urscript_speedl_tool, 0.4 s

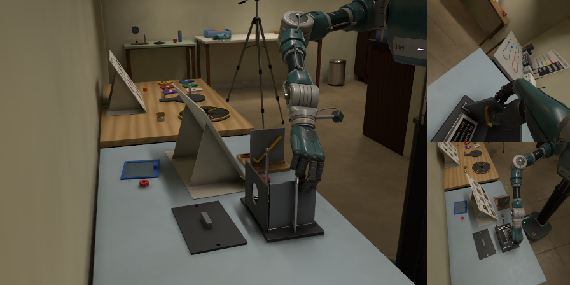R 208 446 939, -24 97 -10, 20 -5 -98, 15, tips 15 31 124, 24 61 126, 6 62 125, -10 43 56, -22 41 51. Base. Camera 575, -1 33 94, 100 2 0

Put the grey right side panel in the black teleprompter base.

speedl(in_tool([-0.002, 0.000, 0.000, 0.00, 0.00, 0.00]), a=5)
rq_move(160)
set_thumb([0.000, -0.014, 0.000])
set_index([0.000, 0.014, 0.000])
set_middle([0.000, 0.016, 0.000])
set_ring([0.000, -0.005, 0.021])
set_little([0.002, -0.005, 0.016])
set_base([0.000, 0.000, 0.000])
